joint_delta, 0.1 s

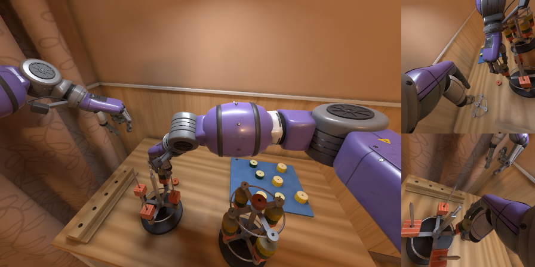R joints 101 15 -96 100 63 -55 44, 441 124 154, 0 -1 -100, 64 77 -1, 29, tips 15 25 124, 24 69 125, 7 69 125, -10 43 56. L joints -54 120 64 82 139 -57 -63, 524 261 261, 13 -10 -99, -36 92 -14, 10, tips 15 -29 124, 15 -65 125, 7 -43 74, -10 -40 66. Torso joints 519. Base. Camera 116 0 532, 82 0 -57, 0 -100 0

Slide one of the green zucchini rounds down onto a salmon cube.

R500500500500500500500485t501502499i500499500m500498500r500500500 L500500500500500500500501t500501501i500500500m500500500r500500499 B500500500
